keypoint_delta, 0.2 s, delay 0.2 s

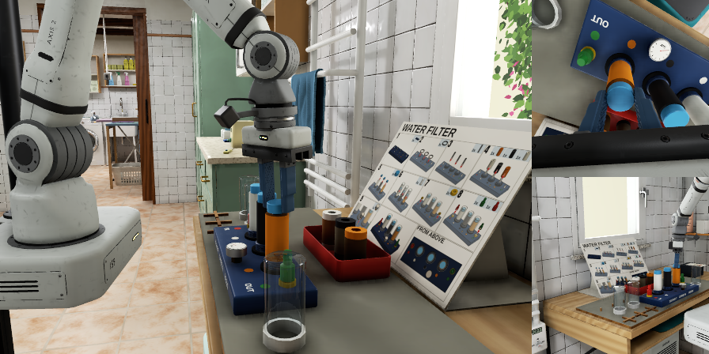R 19 156 636, 5 100 4, -68 0 74, 33. Base. Camera 309, 0 18 98, 100 0 0

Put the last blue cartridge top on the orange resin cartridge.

R506501505482501498496501482 B500500500
